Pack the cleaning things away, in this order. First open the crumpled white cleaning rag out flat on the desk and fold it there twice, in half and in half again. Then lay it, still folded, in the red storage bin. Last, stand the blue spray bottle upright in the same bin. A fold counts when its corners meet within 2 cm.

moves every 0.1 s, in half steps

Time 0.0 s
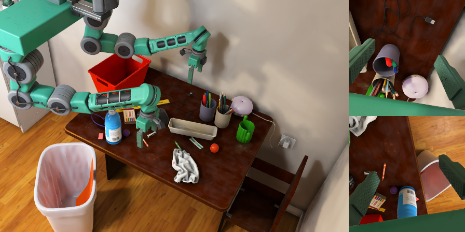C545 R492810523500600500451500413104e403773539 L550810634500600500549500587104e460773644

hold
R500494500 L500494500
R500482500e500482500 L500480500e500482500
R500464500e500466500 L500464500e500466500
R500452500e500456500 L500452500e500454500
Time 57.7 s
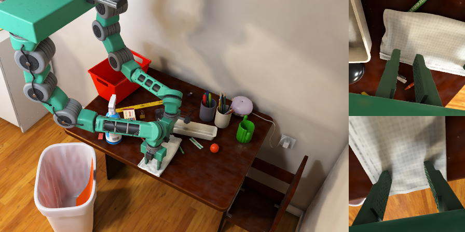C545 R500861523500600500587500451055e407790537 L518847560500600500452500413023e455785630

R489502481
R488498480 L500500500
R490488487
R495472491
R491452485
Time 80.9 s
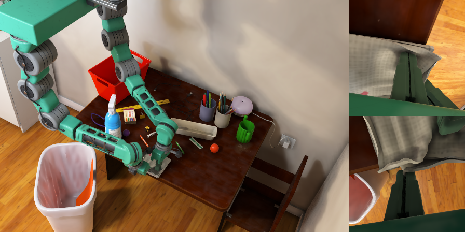C545 R487864515516594529587500451002e392796537 L505862516487597477453474416000e464785609

Re496506502 Le499510504
Re500502500 Le498524503
R498500499497500500500 L500502500501500498500
R496500499496502502500 L499506502505500497500
R494500501493502502500 L499506502507500498500
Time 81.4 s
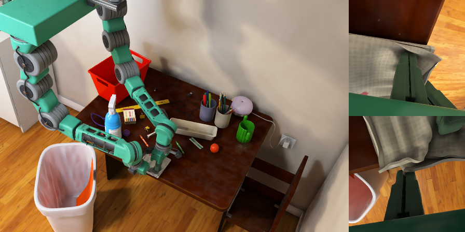C545 R486864515515595526587500451002e391796537 L505863516489597479452477415000e464788609

R491500505496500502500 L500504500
R488500508 L500502500
R488500508
R491502505
R495500503
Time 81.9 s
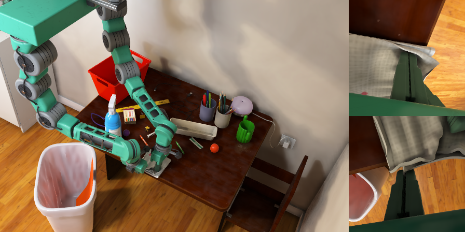C545 R484864516515596525587500451002e388796538 L505863516489597480452477415000e464787608

R499500502
hold
hold
L504502498
L508504496
L509504495
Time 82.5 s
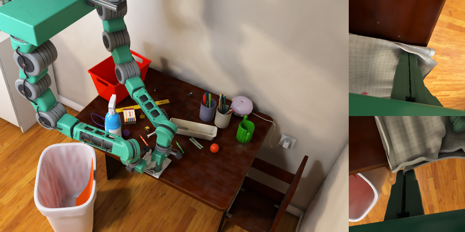C545 R484864516515596525587500451002e388796538 L506863515489597480452477415000e465787608

R499500502 L508504496
R493500505
R491500505500500500511 L503504500
R488500506
R489498504
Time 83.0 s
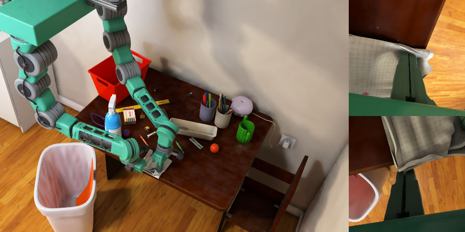C545 R483864517515596525587499451002e387796539 L507863515489597480452477415000e465786607

hold
hold
R499500502
R495500503
R491500505
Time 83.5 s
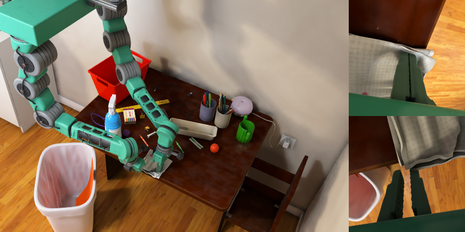C545 R481864518515596525587500451013e385796540 L507863515489597480452477415000e466786607

R485498506
R481498505500500500503
R479498501500500500506
R480498489
R483496479500500500518 L500500503
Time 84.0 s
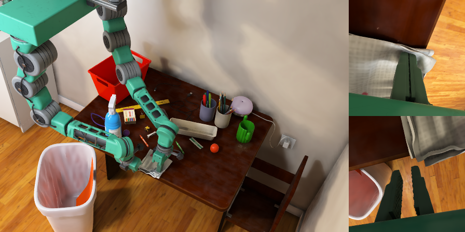C545 R476863518515596525587499451019e381796542 L507863515489597480452477415000e466786607

R490490471 L502488507
R495488471502500501523 L504472511
R502486471 L504460514
R507486475499500502517 L504458514
R508486481 L503464512
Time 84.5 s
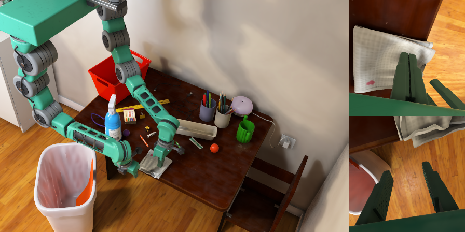C545 R476860511515596526587500451053e384796541 L508856518489597480452477415000e464787610

R505490484 L504470511
L502484507
hold
hold
L500500500
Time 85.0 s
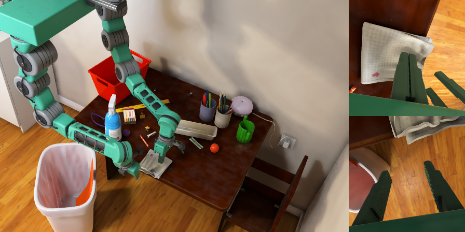C545 R476859509514596525587500451055e385796540 L509852519489597480452477415000e464787611

Re501486498 L500498503501500498510e500486500
L502494517505500497508
L504490534509500495517
L505486548513498493500
L505480555517500491518
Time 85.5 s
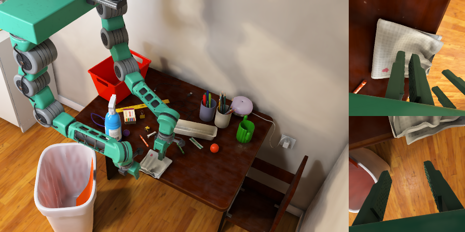C545 R476859509514596525587500451055e386794540 L509850525493599486452484414007e462786613

L506480556519500489500
L506482553517500491524
L504486544513500493500
L503490531511500496500
hold
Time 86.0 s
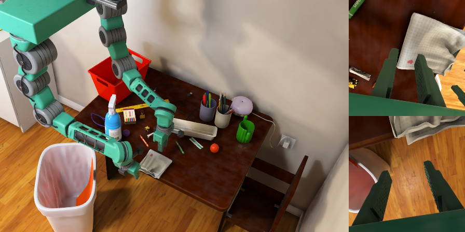C545 R476859509514596525587500451055e385794540 L511845538500600499451499413030e460787618

L502498504
hold
R500500500
R500502503
R500510513
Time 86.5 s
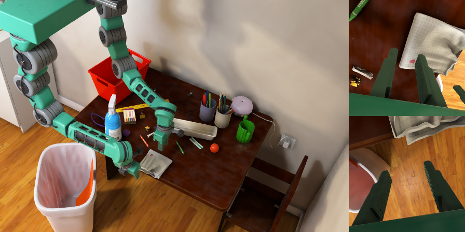C545 R477859509514596525587500451055e385794540 L511845538500600500451500413030e460787618

R499518527500498500500
R499516533
R503510528
R507502521
R508498516
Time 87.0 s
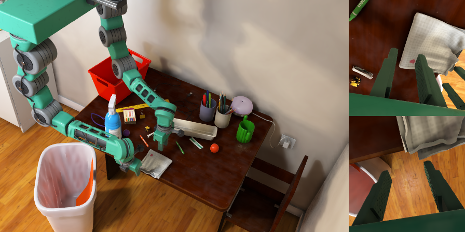C545 R477862516514596525587500451055e383794541 L511845538500600500451500413030e460787618

R504496514
R501496511
R500496510
R500496510
R500494510
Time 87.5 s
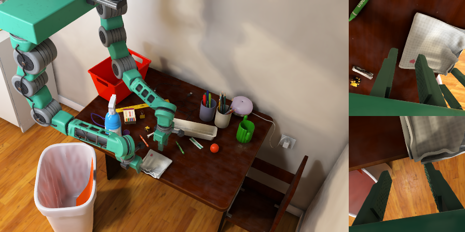C545 R478861519514596525587500451055e382794541 L511845538500600500451500413030e460787618

R499494507
R495496493
R489496478
R490492464
R496490456
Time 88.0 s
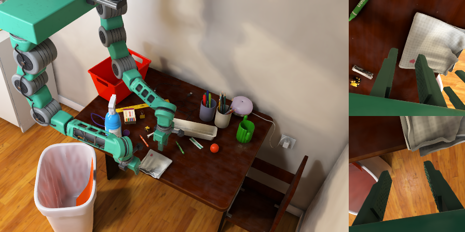C545 R476859514514596525587500451055e382794541 L511845538500600500451500413030e460787618

R501490457
R503492464
R501496480
hold
R500500500
hold
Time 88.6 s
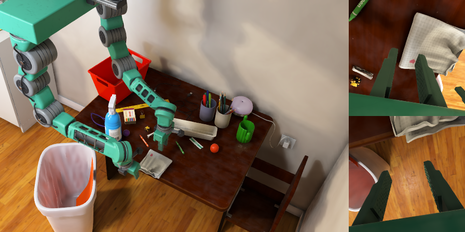C545 R476858508514596525587500451055e386794540 L511845538500600500451500413030e460787618

R504500498500500500490
R522492492499502502500
R544486486496504502478
R563482481495506503500
R569482484495506503475
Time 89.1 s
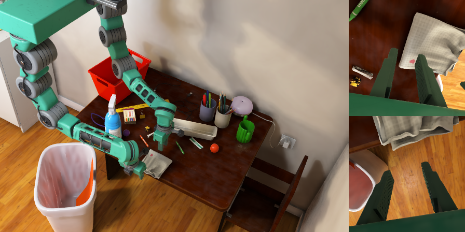C545 R484856506513596523586500449043e393793536 L511845538500600500451500413030e460787618

R572486493495508503500
R566494504495508503487
R561500513493508502500
R556504516493508502500
R543514514496506502500
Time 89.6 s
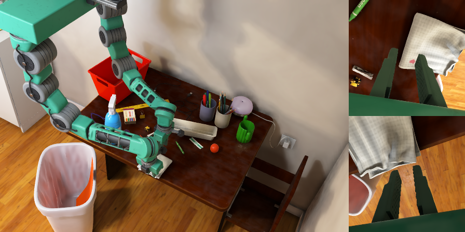C545 R500854506512598518583500444022e407791531 L511845538500600500451500413030e460787618

R527522508
R510526503
R503526502500500500493
R500516500
R499508502498500499479
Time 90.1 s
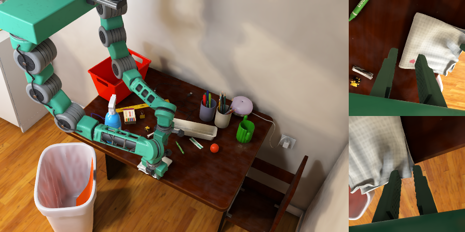C545 R505860508511598516582501442021e410791530 L511845538500600500451500413030e460787618

R497504500
R496506502500500500500
hold
R500500500
R498496503502506501500
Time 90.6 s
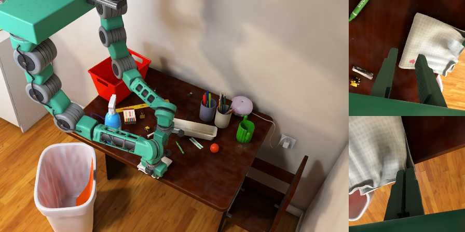C545 R505861508511598516582500442002e409791531 L511845538500600500451500413030e460787618

R492494507502510501500
R493496505502508501500
hold
R500500500
hold
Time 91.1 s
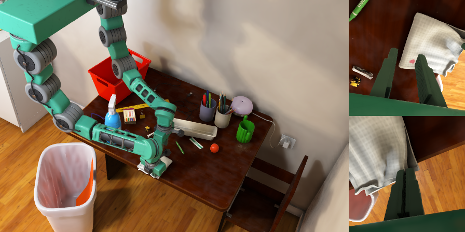C545 R504860509511598516579501438002e408791531 L511845538500600500451500413030e460787618

hold
R496500505499504502500
R495500509499508502500
R494500511499510502500
R493500509502508501500
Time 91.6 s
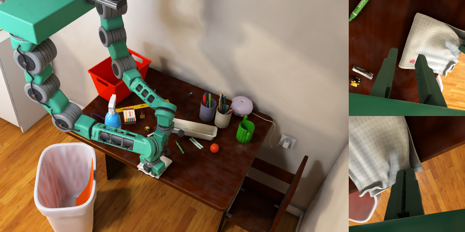C545 R503860510511598515576502435002e407792532 L511845538500600500451500413030e460787618

R496500505500506500500
R499500502500502500500
hold
hold
R501500498503498500500 L485508490494500498493
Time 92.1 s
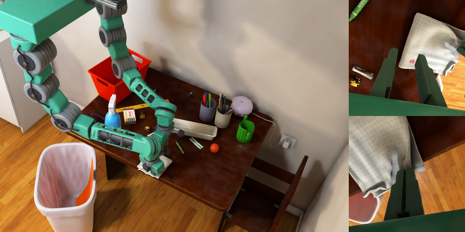C545 R502860511511598515574502433002e406792532 L511845538500600500451500413030e460787618

R502500497504496498500 L468518479485500496484
R502500497504494498500 L456524475481500495500
R502500497502494497500 L454524471478500495478
R504498495504494495500 L454524471478500495500
R504498495505494497500 L454524471478502495477
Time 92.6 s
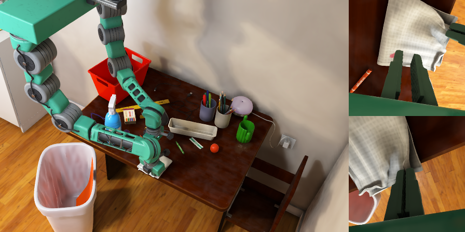C545 R503860510513597520578503437002e407792532 L499851531504598482451487414010e453791625

R502498497504494498500 L459526475483502496500
R504498498504496498500 L468528479484500498500
R502500497 L481528485
L491528493496500499500
L498526496
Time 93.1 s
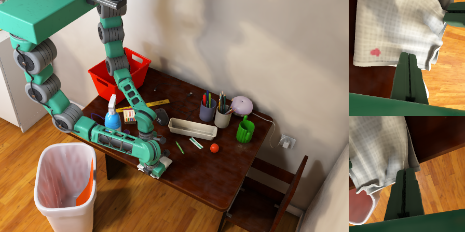C545 R504860509513597522579503439002e408791531 L493859527506596473450480416000e450793630

L498524499
R500500500500498500500 L498522499
R502500497498496499500 L500518497
R508500493498494499500 L500510497
R509500492500492500500
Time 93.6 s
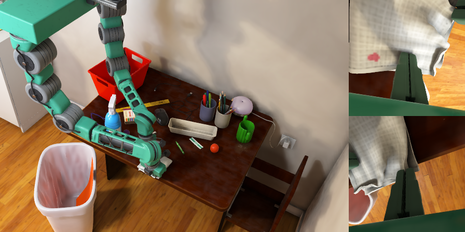C545 R505860509513597522581502442002e409791530 L493862526507596473450480416000e450794629

R510500490500490500500
R509500489498490499500
hold
hold
hold
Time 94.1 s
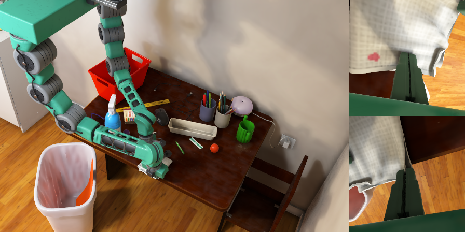C545 R506860507512597522584502446002e411790529 L493862526507596473450480416000e450794629

hold
R500500500500500500512
R500498500
R500496500
R500492500501498498510
R496482505504496498500
R490474510507496495497
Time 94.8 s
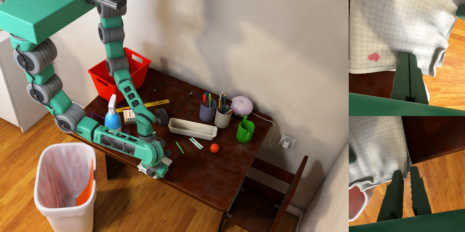C545 R506858507513596523585501447013e411790529 L493862526507596473450480416000e450794629

R486482517
R481502523501498498488
R485518522
R492526514
R498528506
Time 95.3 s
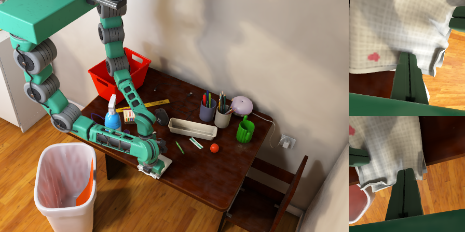C545 R503858512515596526586501449000e406792531 L493862526506596473450480416000e450794629

R502528504
R507520498
R513512493
R517504488
R517502488
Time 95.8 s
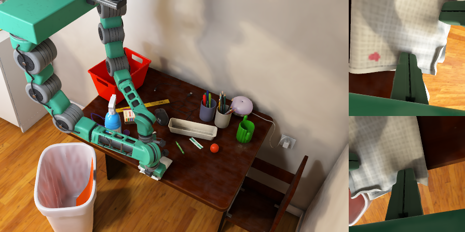C545 R505863511514596526586501449000e409791530 L493862526507596473450480416000e450794629

R519502489e519502492
R519502489
R519502489
R520502488
R520500488
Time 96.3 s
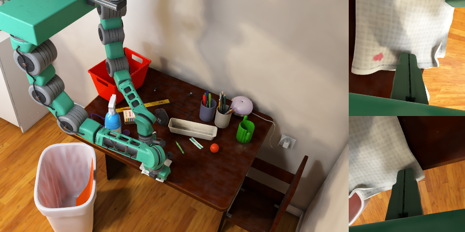C545 R509863508514596526586501449000e414790528 L493862526507596473450480416000e450795629

R518494487
R510476485
R502460484
R498458486
R497468488
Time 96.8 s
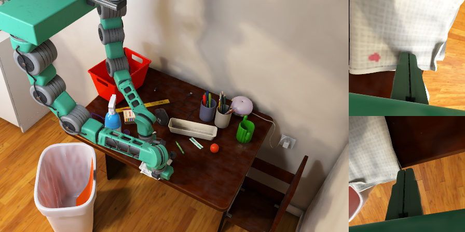C545 R512856504515596526586501449000e416789526 L493862526507596473450479416000e450795629

R499480492
hold
hold
R481496495491500495510 L499490504
R460488489479500491500 L501474508502500501510
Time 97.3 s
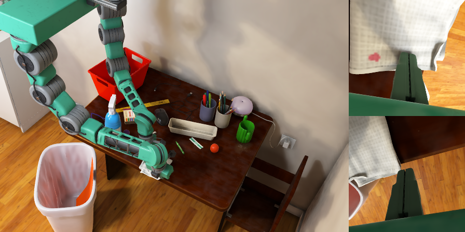C545 R511853502516596523586498449000e414789527 L493862526506596473450480416000e450795629

R446488490474500487500 L504462511504500501507
R445488492471500485515 L513460513507500501511
R447492496471502482500 L524462514513500503500
R447496506471502479516 L533470523519500505522
R447504512471502479500 L539476528523500506500
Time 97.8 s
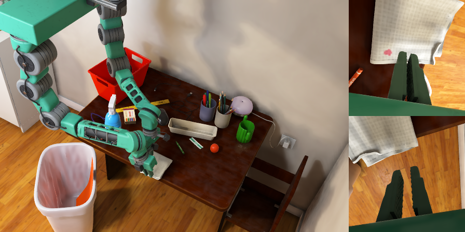C545 R498851501528596501584476451014e390795538 L497853530505598480450485415004e452793626

R451504517472502478503 L542478531523500506521
R455506521475502477500 L537478527522498505500
R457512525476502476500 L531482522519498505505
R462518529477502474500 L519490515513500503500
R469520532480500474500 L511496509507500501500
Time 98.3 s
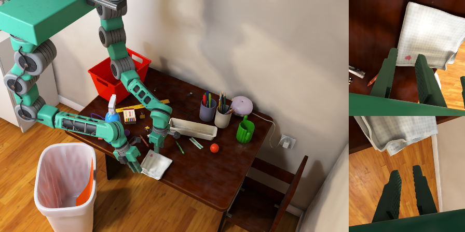C545 R485853507549584476573445460021e362793546 L506847537500600499451499413030e458789619

R478520531483500476500
R486516524488500480500
R493510515
R499504504498498496500
hold
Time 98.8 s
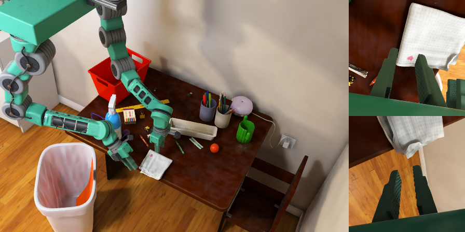C545 R481856512560574469565432466021e351790544 L507847537500600500451500413030e458789618

hold
R514506498
R531512497
R537516496
R529518495
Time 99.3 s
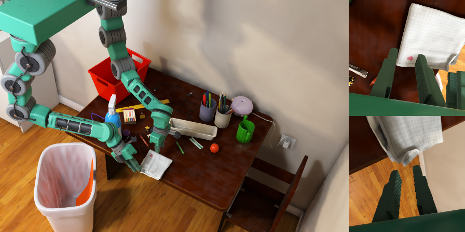C545 R486858511560573469565432466021e356792544 L507847537500600500451500413030e458789618

R521520493
R518518494498500499493
R511512496
R504506498500500500479
R501504498
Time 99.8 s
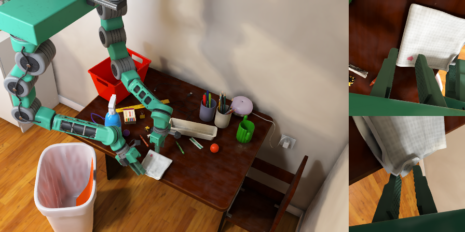C545 R490862510561573468565431467021e361794543 L507847537500600500451500413030e458789618

R503504500
R503502500
hold
hold
hold
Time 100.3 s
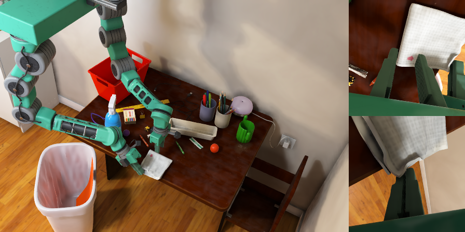C545 R490862510561573469565432467002e361794543 L507847537500600500451500413030e458789618

R496498505
R492496507
R490496510
R490496510
R491496508
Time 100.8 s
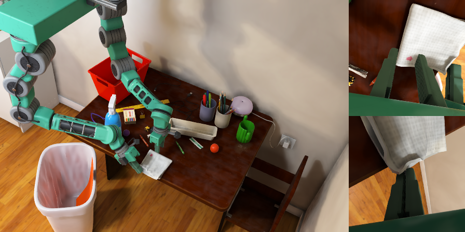C545 R489862512561573469565432466002e359793543 L507847537500600500451500413030e458789618

R492494507
R493496505
hold
hold
hold
R503498502
